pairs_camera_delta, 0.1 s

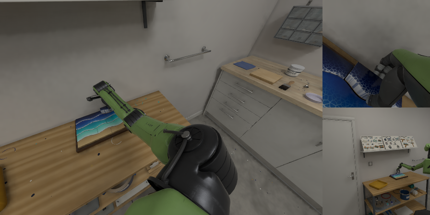R -377 -5 777, 7 75 66, -54 -52 66, 43, tips 15 18 124, 23 76 125, 6 75 125, -10 43 56. Base. Head -57 46. Camera 1462, 0 -70 -72

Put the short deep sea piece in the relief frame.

position x=-1 y=+2 z=+2 grip=-14 thumb thumb_x=+4 thumb_y=+39 thumb_z=-14 index index_x=-1 index_y=-20 index_z=-5 middle middle_x=-1 middle_y=-21 middle_z=-8 ring ring_x=+0 ring_y=+0 ring_z=+0 | base forward=+0 left=+0 turn_left=+0.0
